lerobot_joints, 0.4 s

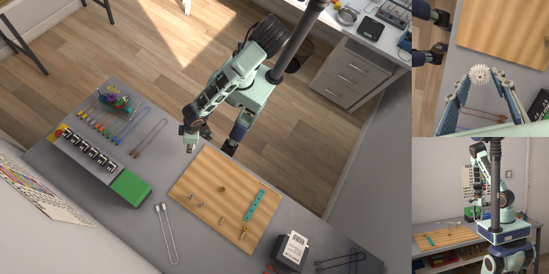R joints -31 30 -38 126 33 34 27, 414 -9 127, 0 1 -100, 85 52 1, 50. Torso joints 405. Base. Camera 781 187 1173, -39 -14 -91, -56 82 11
{"j1.pos": -30.9, "j2.pos": 29.6, "j3.pos": -37.7, "j4.pos": 125.8, "j5.pos": 33.2, "j6.pos": 34.5, "j7.pos": 27.2, "grip.pos": 36, "t1.pos": 405.3, "forward.pos": 0.0, "left.pos": 0.0, "turn_left.pos": 0.0}

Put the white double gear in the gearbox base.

{"j1.pos": -15.0, "j2.pos": 30.3, "j3.pos": -39.0, "j4.pos": 120.9, "j5.pos": 30.4, "j6.pos": 38.7, "j7.pos": 14.1, "grip.pos": 32, "t1.pos": 405.3, "forward.pos": -0.1, "left.pos": 0.1, "turn_left.pos": 0.0}
